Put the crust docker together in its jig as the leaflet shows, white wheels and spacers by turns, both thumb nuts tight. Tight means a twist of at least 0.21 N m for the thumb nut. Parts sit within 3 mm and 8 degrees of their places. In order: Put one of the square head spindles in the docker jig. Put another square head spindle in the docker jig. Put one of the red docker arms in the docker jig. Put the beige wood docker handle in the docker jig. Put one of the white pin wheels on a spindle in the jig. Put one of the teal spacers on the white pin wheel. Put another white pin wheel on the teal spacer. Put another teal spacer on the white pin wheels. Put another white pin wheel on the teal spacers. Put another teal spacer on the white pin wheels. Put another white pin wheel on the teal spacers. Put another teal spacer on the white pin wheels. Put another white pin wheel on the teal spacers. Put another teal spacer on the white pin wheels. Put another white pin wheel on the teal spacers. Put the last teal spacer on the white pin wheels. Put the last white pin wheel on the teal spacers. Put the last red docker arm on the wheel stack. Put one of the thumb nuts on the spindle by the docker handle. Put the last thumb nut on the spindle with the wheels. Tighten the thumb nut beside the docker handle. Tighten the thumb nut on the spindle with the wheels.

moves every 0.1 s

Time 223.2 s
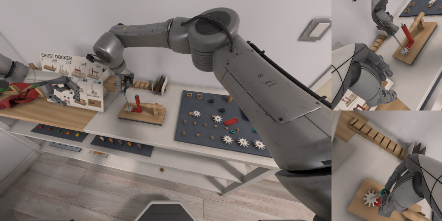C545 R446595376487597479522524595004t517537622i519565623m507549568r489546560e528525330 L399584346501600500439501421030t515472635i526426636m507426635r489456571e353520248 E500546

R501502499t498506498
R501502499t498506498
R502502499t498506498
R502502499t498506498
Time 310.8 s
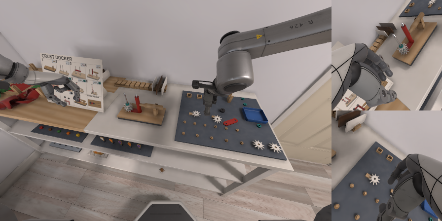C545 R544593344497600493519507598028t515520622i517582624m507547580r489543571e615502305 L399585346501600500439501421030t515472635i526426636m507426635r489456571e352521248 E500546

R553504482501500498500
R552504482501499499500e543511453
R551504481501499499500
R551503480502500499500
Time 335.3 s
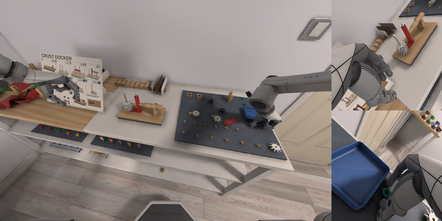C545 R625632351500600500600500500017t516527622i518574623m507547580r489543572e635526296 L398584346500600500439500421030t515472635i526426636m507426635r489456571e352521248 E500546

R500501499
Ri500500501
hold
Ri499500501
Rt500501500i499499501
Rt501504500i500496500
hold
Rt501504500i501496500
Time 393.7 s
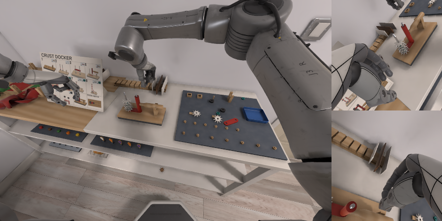C545 R472588379497600494534507594000t519546622i519557624m507547569r489545561e550519333 L399584346500600500439500421030t515472635i526426636m507426635r489456571e353521248 E500546

R453499496501491501500m500501498r500502499
R456499496500492501500m500501499
R460499496500493502500
R465499496501494502500
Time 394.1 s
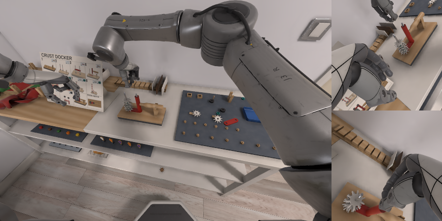C545 R454588377497600493523508597000t519546622i519557624m507549567r489547560e535522331 L399584346500600500439500421030t515472635i526426636m507426635r489456571e353521248 E500546

R473500496501494501500
R479502497501495501500
R487507498
R493511498
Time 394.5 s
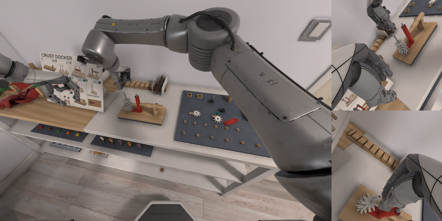C545 R445590376497600494518507598000t519546622i519557624m507549567r489547560e527524329 L399584346501600500439501421030t515472635i526426636m507426635r489456571e353521248 E500546

R498510499
R500507499
hold
hold
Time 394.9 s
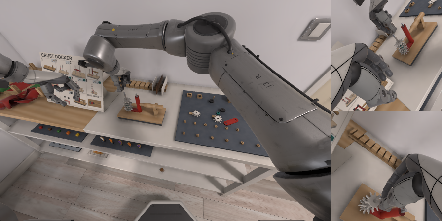C545 R445593376496600494518507598000t519546622i519557624m507549567r489547560e526526329 L399584346501600500439501421030t515472635i526426636m507426635r489456571e353521248 E500546

hold
hold
R502499499
hold
R502499498
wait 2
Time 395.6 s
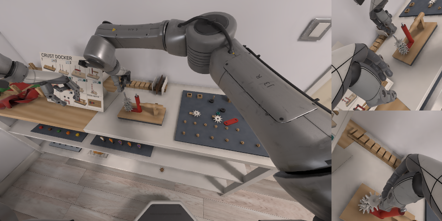C545 R445593376496600494518507598000t519546622i519557624m507549567r489547560e526526329 L399584346501600500439501421030t515472635i526426636m507426635r489456571e353521248 E500546

hold
R501494499
R503489499
R509485500
R518485500500501500500
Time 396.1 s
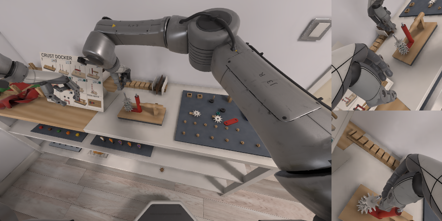C545 R446590376496600494518507598000t519546622i519557624m507549567r489547560e528524329 L399584346501600500439501421030t515472635i526426636m507426635r489456571e353521248 E500546

R532490503500503500500
R543496505500505500500t501505498i501495498
R551500506500505499500t500506498i501494498m500500501r500499501
R553501505500505499500i501494497
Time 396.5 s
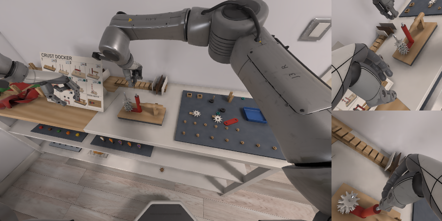C545 R462587379496600495523506597000t519546622i519557624m507549568r489547560e542520332 L399584346501600500439501421030t515472635i526426636m507426635r489456571e353521248 E500546

R554502505500506499500t500503498i501496497m500500502r500498503
R554502506500506499500t500501499i500498499m500499508r500499506
R555502506500506499500t499495500i499504500r500500507
R556502506500506499500t500498500i500501500m500499505r500499506
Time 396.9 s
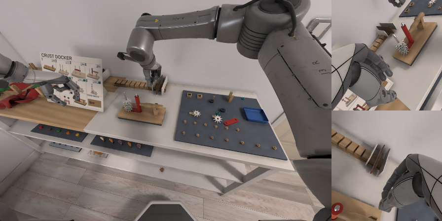C545 R484588382496600496531505595000t519544622i519558624m507547574r489545566e560518333 L399584346501600500439501421030t515472635i526426636m507426635r489456571e353521248 E500546

R555502505499505499500t499495500i499504500m500500502r500499505
R555501505499505499500t500498500i500501500m500500502r500498504
R555501506500506499500t499495500i499504500
R555501506500506499500t500499500i500501500m500500502
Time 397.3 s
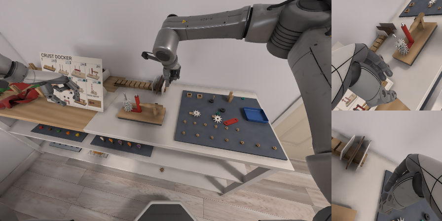C545 R507589385496600496539505592000t518540622i519562624m507547577r489543571e578517331 L399584346501600500439501421030t515472635i526426636m507426635r489456571e352521248 E500546

R555501506500506499500t499496500i499504500m500500502
R554502505500505499500t500499500i500501500m500500502e534499489
R555503505500505499500t499496500i499505500m500500502
R555502506501505499500t500499500i500501500
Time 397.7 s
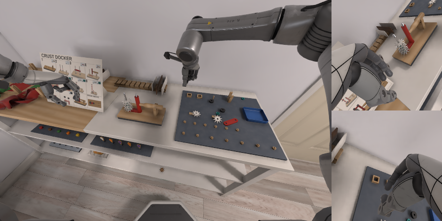C545 R529591388497600497546504589003t517537622i519565624m507547579r489543572e594517326 L399584346501600500439501421030t515472635i526426636m507426635r489456571e352521248 E500546

R555502505501506499500t499496500i499504500
R554501505500506499500t500499500i500501500
R554501506500506499500t499496500i499504500
R554501506501506499500t500499500i500501500
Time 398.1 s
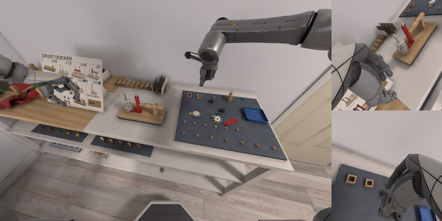C545 R549592391498600498552503585007t517534622i518568624m507547580r489543572e608518319 L399584346501600500439501421030t515472635i526426636m507426635r489456571e352521248 E500546

R554502506501505499500t499496500i499503500
R554503506500505499500t500499500i500501500
R553502506500506500500t500496500i500503500
R553502506501506500500t500499500i500501500e518503485
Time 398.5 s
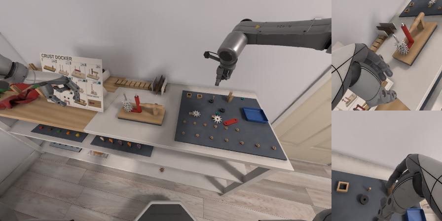C545 R574593394498600498560502580012t516531622i518570624m507547580r489543572e618521312 L398584346501600500439501421030t515472635i526426636m507426635r489456571e352521248 E500546

R554502506501505499500t499496500i499503500
R554501506501505499500t500499500i500501500
R554501506501506499500t500497500i500503500
R554501506501506499500i500502499
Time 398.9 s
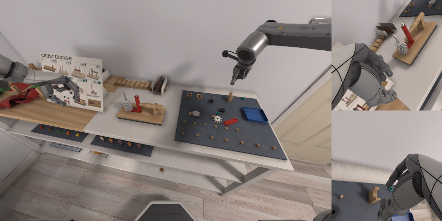C545 R596594398499600499566501575015t516529622i518573624m507547580r489543572e626522306 L398584346501600500439501421030t515472635i526426636m507426635r489456571e352521248 E500546

R553504506501507499500
R551508507501507499500
R546520509
R539531510
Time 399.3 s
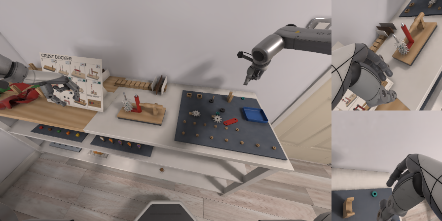C545 R617598402500600499572501570018t516527622i517575623m507547580r489543572e630526304 L398584346501600500439501421030t515472635i526426636m507426635r489456571e352521248 E500546

R530541511
R521544512
R514543510
R509538507e492520513
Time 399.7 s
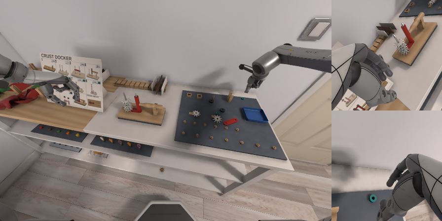C545 R627616407500600499572501569018t516527622i517575623m507547580r489543572e629537308 L398584346500600500439500421030t515472635i526426636m507426635r489456571e352521248 E500546

R504531503
R501525501
R500518499
R500511499501501500500
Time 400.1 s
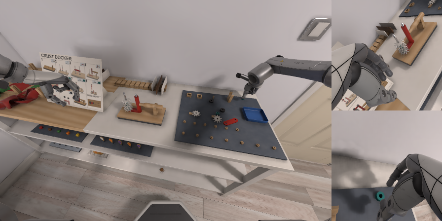C545 R629627408500600500572500570018t516527622i517575623m507547580r489543572e627542310 L398584346500600500439500421030t515472635i526426636m507426635r489456571e352521248 E500546

R499505499
hold
hold
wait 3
R499499499
